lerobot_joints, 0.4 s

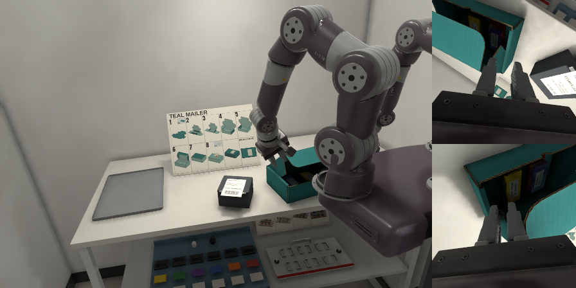R joints 2 4 64 103 116 30 -115, 390 -101 121, 37 44 -82, -7 89 44, 16. L joints 19 -8 55 112 71 31 -83, 366 179 194, 31 -41 -86, 5 91 -42, 27. Torso joints 809. Base. Camera -389 625 659, 87 -26 -41, -32 -94 -9
{"right_j1.pos": 2.4, "right_j2.pos": 4.1, "right_j3.pos": 64.3, "right_j4.pos": 102.6, "right_j5.pos": 115.6, "right_j6.pos": 30.2, "right_j7.pos": -114.9, "right_grip.pos": 17, "left_j1.pos": 18.8, "left_j2.pos": -8.5, "left_j3.pos": 54.8, "left_j4.pos": 111.7, "left_j5.pos": 71.1, "left_j6.pos": 31.0, "left_j7.pos": -83.0, "left_grip.pos": 29, "t1.pos": 809.0, "forward.pos": 0.0, "left.pos": 0.0, "turn_left.pos": 0.0}

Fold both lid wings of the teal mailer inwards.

{"right_j1.pos": 2.6, "right_j2.pos": 4.4, "right_j3.pos": 64.1, "right_j4.pos": 102.7, "right_j5.pos": 115.2, "right_j6.pos": 30.4, "right_j7.pos": -114.6, "right_grip.pos": 15, "left_j1.pos": 5.9, "left_j2.pos": 4.0, "left_j3.pos": 20.3, "left_j4.pos": 126.2, "left_j5.pos": 37.4, "left_j6.pos": 23.1, "left_j7.pos": -13.6, "left_grip.pos": 46, "t1.pos": 808.9, "forward.pos": 0.0, "left.pos": -0.2, "turn_left.pos": 0.0}
